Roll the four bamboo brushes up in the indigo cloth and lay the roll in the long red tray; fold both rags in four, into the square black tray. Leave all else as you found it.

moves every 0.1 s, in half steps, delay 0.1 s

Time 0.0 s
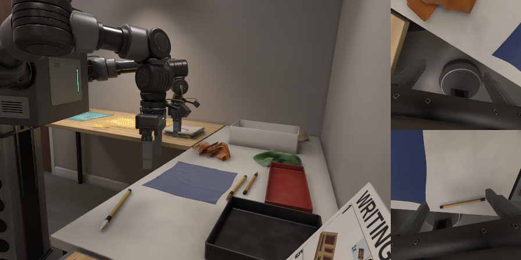C512 R471559421500600499493499400110e425480385 L480570548500600500493500400110e454490600

hold
B505500500
B517500500
B533500500
B545500501
B552500501
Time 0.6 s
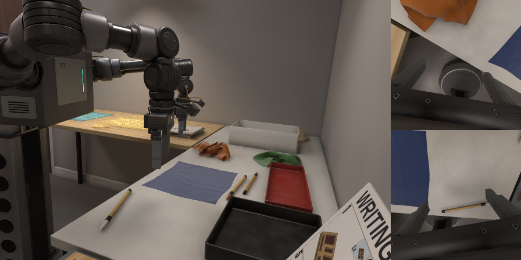C512 R483558420500600499493499400110e437480384 L492569547500600500493500400110e466490600

B552500501
B546500501
B534500501
B517500500
B507500494
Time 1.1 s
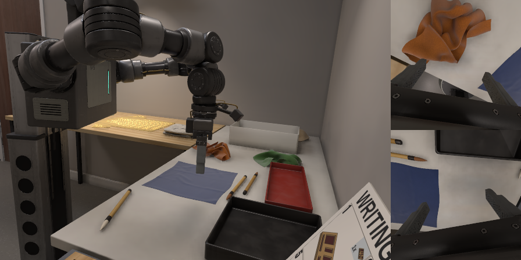C512 R505559419499600499494499400110e458480383 L514571546499600500494500400110e487490598

B508500480
R494496499 L497496498 B515500461
B521499447
R507508492 L507506492 B525499437
B526498435
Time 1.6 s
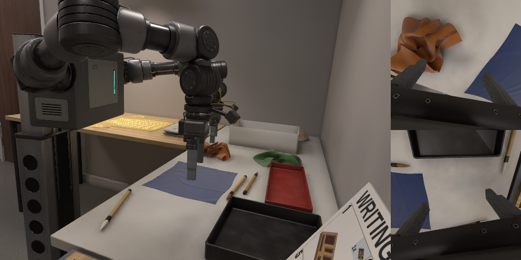C512 R498559399499600499479499402110e447480371 L526570524499600500479500402110e507490580

B524498438
B521499448
B516499461
L502500504 B509500477
hold
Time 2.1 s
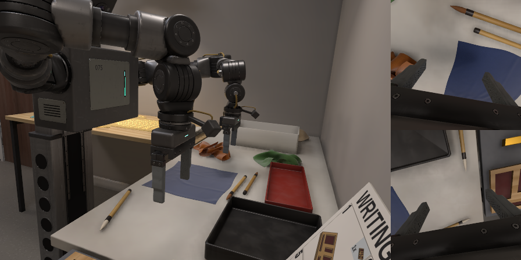C512 R487559378499600500462499407110e432480359 L536570496499600501462500407110e527490554

R500496504 L497498505
hold
L501500503
hold
hold
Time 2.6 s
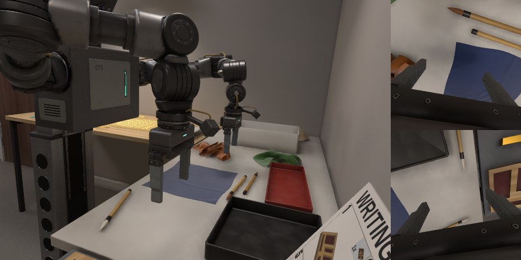C512 R487559378499600499462499407110e432480359 L536570496500600500463500407110e527490555

hold
hold
R499500502
hold
R501500498500500500492 L501500498500502500493
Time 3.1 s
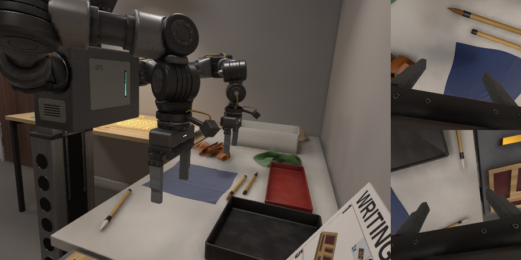C512 R487559379499600499462499407110e432480359 L536570496500600500463500407110e527490555

R503502495 L503502495500508500500
R508506491500500500483e504494505 L508504491500514500486e498488487
R513510487e508492507 L511506486500518500500e495478481
R517510484500502500492e509492508 L512506484500522500493e495474478
R518512483e513490510 L511506481500526500500e492476474
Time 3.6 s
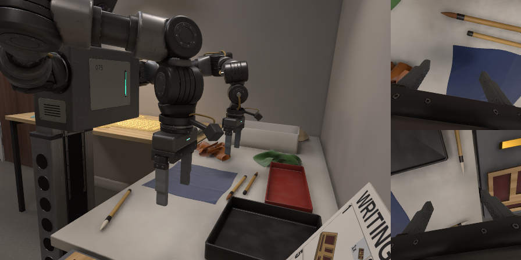C512 R490561376499600500462499408085e434479360 L538571494500600501451500413088e526487551

R520514482500500500492e513488513 L514506480500528500493e493476473
R521514480500500500500e515488514 L516506477498530499500e491476469
R522514478498502499491e515490514 L516508477500532500493e490478466
R522516478e518498513 L517508475500534500500e491488464
R522516476500500500492 L517510475500534500493e494498468
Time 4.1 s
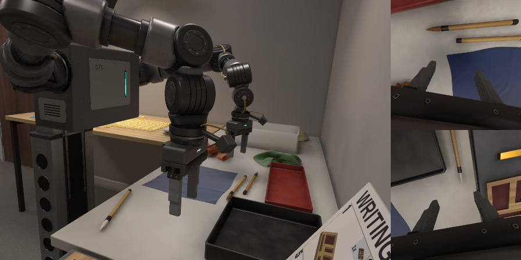C512 R496565370499600499461499408061e438477364 L542573487499600501426500432069e524482542

R523518477 L517510475498534499500e494500468
R522518478500502500492 L517512475498536499493e494502468
R521518480 L517510475500538500500e493504465
R521518480498502499491 L517510475500538500493
R520518479 L517510475500538500500
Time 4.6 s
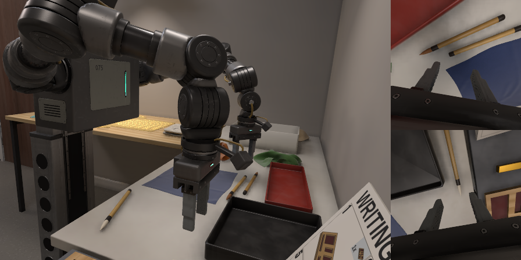C512 R501569365499600499460499408042e443481367 L546576481499600501409500458053e522483533

R519518481500500500492 L516510477500538500493
R517518484 L516510477501536498500
R514518488501500498492 L514512476498536499493
R511518490 L513514478498536499500
R508518491498502499500 L515516483500534500493e495524474
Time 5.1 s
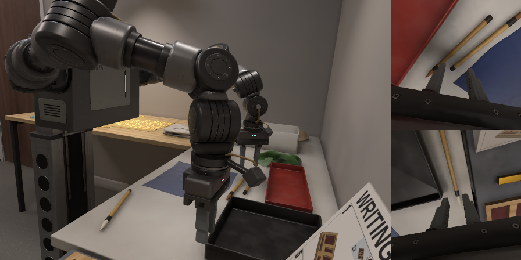C512 R505574361499600500460500408026e448485370 L550579475500600500400500490039e520485525

R505516496 L513516482500534500500
R503516499 L513516487500534500493
R502514501500500500500 L509516489501532498500
R500514500 L505514491498528499500e499520490
R500512500 L501514494498526499500e502522497
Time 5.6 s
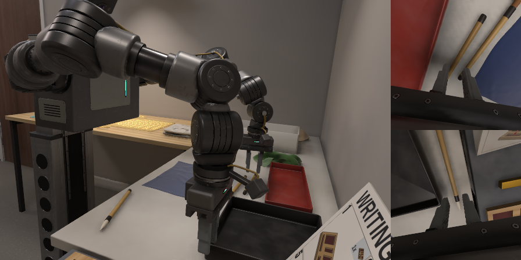C512 R506578360499600499459499409026e449488370 L553583471500600500402500520025e519490519

R500512500 L501516498500524500500e500516496
R500510500 L500514500500522500500e499510495
R498510499 L500512500500520500500e501512498
R498506499 L500508500500516500500e502510501
R499504502 L499508502500512500500e502510501
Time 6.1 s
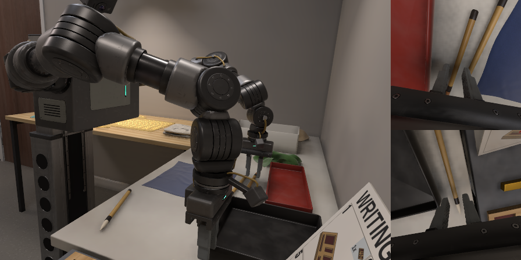C512 R506581360499600499459499409026e449490370 L553587471500600500408500539025e519494518

R499502502
R500500500 L500500500500502500500
hold
hold
R502510501 L499504502
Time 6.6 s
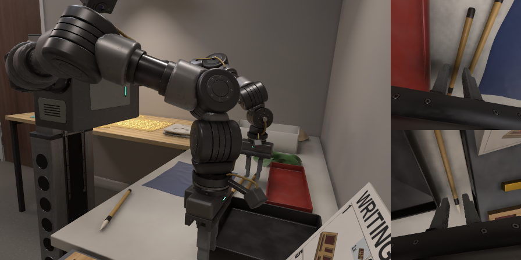C512 R506582360499600499459499409026e449490370 L553587471500600500409499541025e519494518

R501520503 L499510502
R502532501 L499514502
R503536499 L499516502499500497500
R502536501 L499518502
R500532504 L499516502
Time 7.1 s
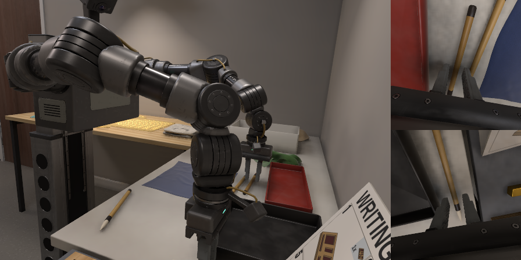C512 R506589360499600500459499409026e451496371 L553591471501600500409501541025e519497519

R500524504 L499512502
R499518502 L500506500
L500502500
R500502500
R499500502501500498474 L499500502500502500474
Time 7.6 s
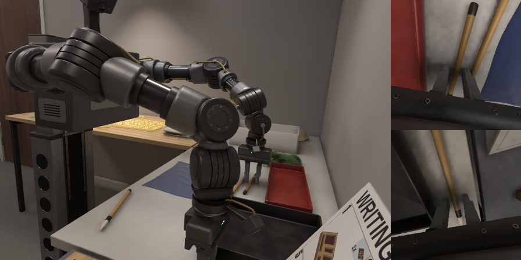C512 R506593361499600499459499409026e451498371 L553593471501600500409501541025e519498519

hold
R500500500500500500500 L500500500500500500500
hold
hold
hold
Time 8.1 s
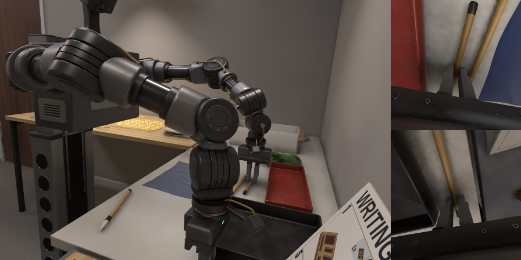C512 R506594361500600500459500409011e451498370 L553593472501600500409501542011e519498519

R497486501 L500490500
R497472501 L499480502
R497458501 L496472502500498500500
R499452502 L490470501
R499450502500498500500 L482470499
R497456505500496500500 L472472497
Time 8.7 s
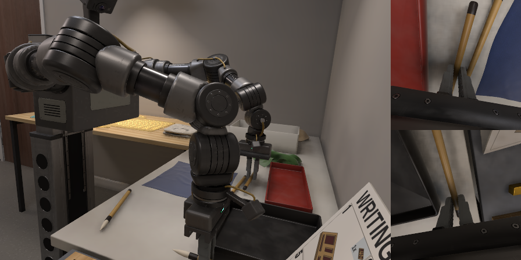C512 R506585361500600500460500409011e449492369 L551587472501600500409501541011e520493521

R496464511500492500500 L462476498500498500500
R492474516500488500500 L453484497
R492484521500484500500 L450492498500498500500
R489494522500482500500 L447500499
R487498525500478500500 L445502497
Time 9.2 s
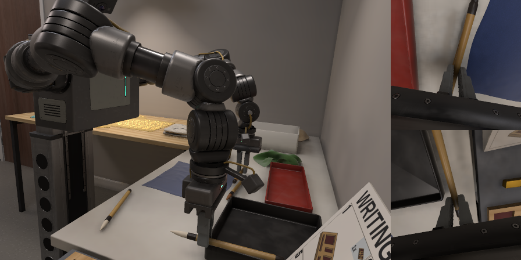C512 R504577365500600499469499405011e446487368 L540583471501600500408501540011e521489525

R487500529502474501500 L443502498501498503500
R485498533502472501500 L441502497
R484498535500470500500 L443502498500498500500e499492502
R483498536500468500500 L444504499
R482498541500466500500 L447506499
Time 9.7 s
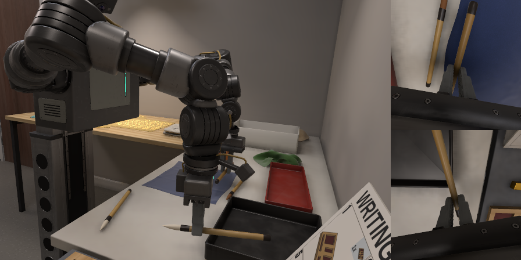C512 R501577373500600499493499400011e444485366 L526584470501600500408501538011e521488526

R481498542500466500500 L453510497
R480498544500464500500 L460514497499498502500
R480498544500462500500 L468516499
R480498544500462500500 L475516499
R480498544502462501500 L484518500
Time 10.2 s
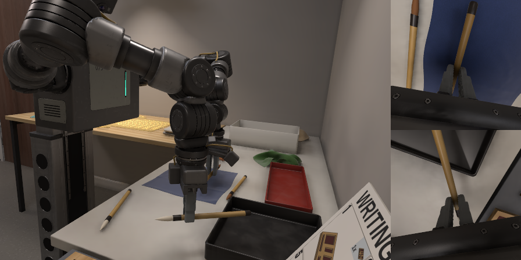C512 R496577384500600499526499403011e443483366 L515587470501600500407501537011e521491525

R480498544502464501500 L493518500
R480498544500464500500e505488508 L499518502
R480500544500464500500e507484511 L502516501
R481500542500464500500 L502514501
R481502540500466500500 L499510502
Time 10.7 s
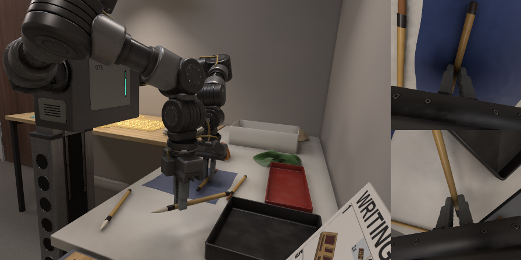C512 R491577395500600499557499418011e444480368 L514591470501600500407501537011e521495524

R484504537500468500500
R483506536502470501500
R485504533502472501500
R486504531500474500500 L500500500500500500514
R486506527500476500500 L500500500500500500511
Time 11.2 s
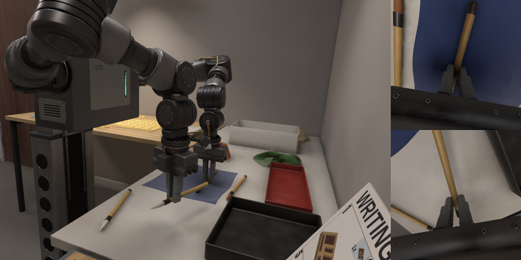C512 R487578405500600500577500436011e446479370 L514592470501600500407501537011e521495524

R488508523500480500500
R490506520500484500500
R492504516500488500500
hold
R498500503500498500500
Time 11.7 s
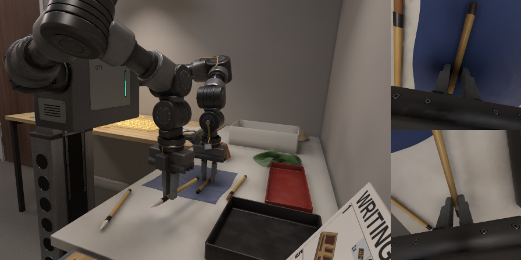C512 R485579410501600500586499449011e448480371 L514592470501600500407501537022e521495524

hold
hold
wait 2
L500490500
L500480500500502500504
L504472498
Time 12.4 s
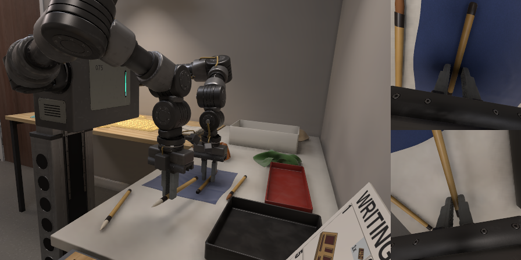C512 R485579410501600500586499449011e448480371 L514590470501600500407501538022e521494524

L509472496500502500500
L519476495500502500500
L527484493500504500500
L537492489
L542496485500504500500
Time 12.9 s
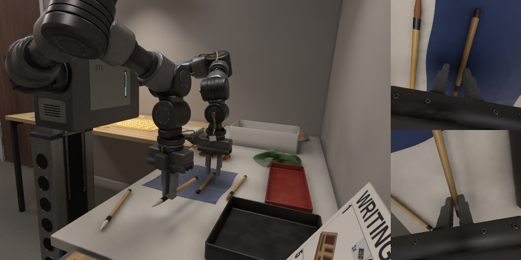C512 R485579410501600500586499449011e448480371 L519585468501600500408501540026e521490524

L544500485
L547500484501504498500
L547500484501504498500e490498478
L544502485500504500504e490498478
L542506488
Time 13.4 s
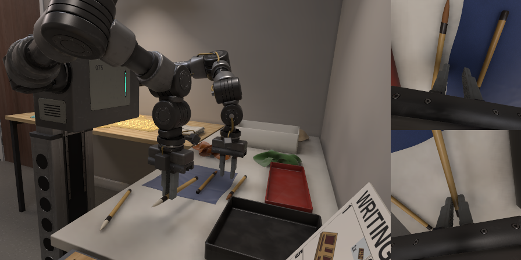C512 R485579410501600500586499449011e448480371 L532585464500600500410500544026e519491519

L537512492500502500500
L529518494
L522520495
L514522497
L504522500
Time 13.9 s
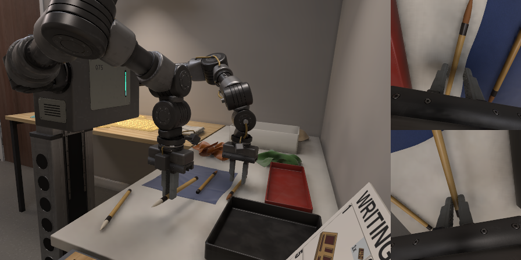C512 R485579410501600500586499449011e448480371 L539590462500600500410500544030e517495515

L502518501499500497503
L502512501
L500506500500500500500
L500502500500500500495
hold
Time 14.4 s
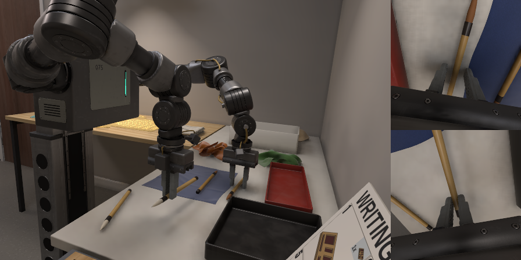C512 R485579410501600500586499449011e448480371 L539593462501600500410501545033e517497515

hold
hold
L499500502500500500472
hold
hold
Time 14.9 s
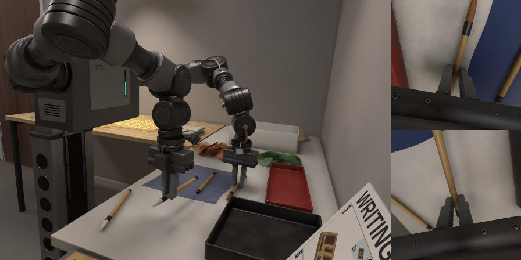C512 R485579410501600500586499449011e448480371 L539593462501600500410501545011e517497515

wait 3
L498490499
L497480501
L495470504500498500500
L489470507
L479474511499496502500
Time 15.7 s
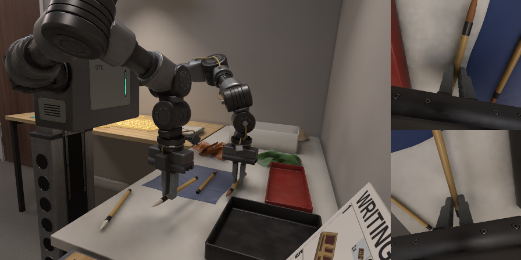C512 R485579410501600500586499449011e448480371 L538588463501600500410501544011e518493517

L470480515
L463488519502496501500
L455496520502496501500
L453500520
L448502520500496500500e506492520
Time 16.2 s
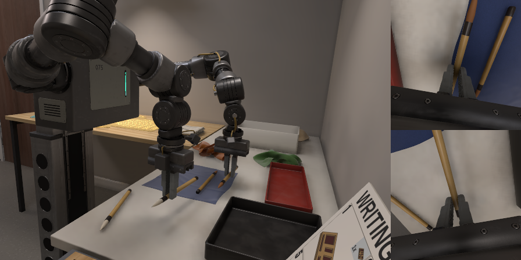C512 R485579410501600500586499449011e448480371 L529585467501600500409501541011e521491524

L448502525
L451502524
L455502520499498502500
L459506517499496502500
L466508514
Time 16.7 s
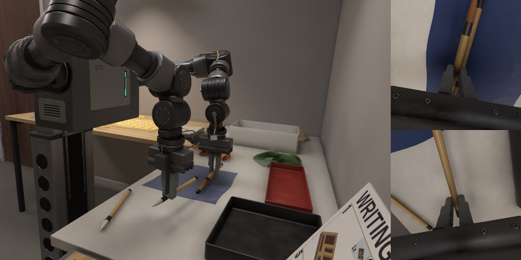C512 R485579410501600500586499449011e448480371 L516586473501600500408501538011e522490528

L475512511
L485514505
L496514502
L500512500
L500508500
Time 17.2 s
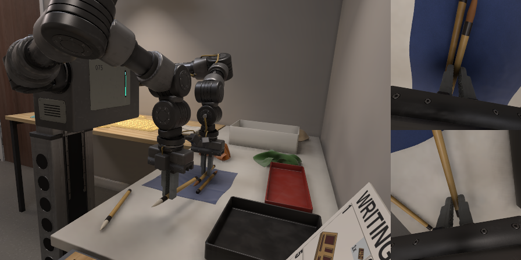C512 R485579410501600500586499449011e448480371 L512589475501600500407501538011e523493529

L500504500
hold
hold
L500500500500500500515
L500500500500500500511
hold
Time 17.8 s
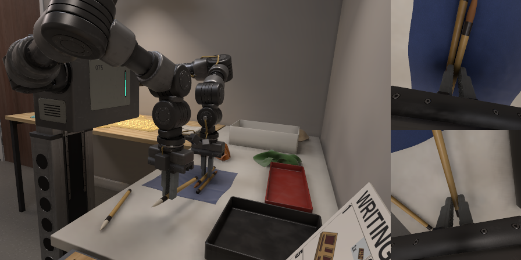C512 R485579410501600500586499449011e448480371 L512590474501600500407501538012e523493528

hold
hold
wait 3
R502500504500498500500 L499492502500500500504
R502502508500496500500 L499484502500500500503
R502502513500494500500 L504478505
